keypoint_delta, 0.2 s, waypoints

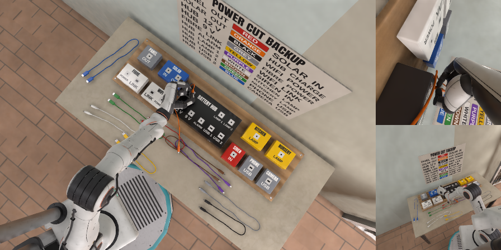R 23 1186 337, 87 41 28, -30 -3 95, 0, tips 21 53 155, 26 77 158, 9 64 89, -14 61 79, -31 59 72. Base. Camera 1277, 0 99 15, 100 0 0

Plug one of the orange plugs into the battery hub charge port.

R500503500500502495498502503t506518491i504484490m500500500r500500500l501500501 B500500500
